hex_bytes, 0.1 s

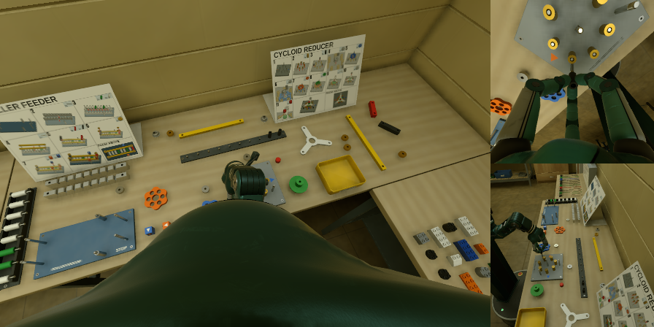R -20 691 264, 0 100 0, 43 0 -90, 8, tips 0 -12 151, 12 7 152, -10 6 152. Base. Camera 792, 0 88 48, 100 0 0

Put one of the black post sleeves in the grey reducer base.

7FC801814800800800FFF800800800800800800800800800800800800
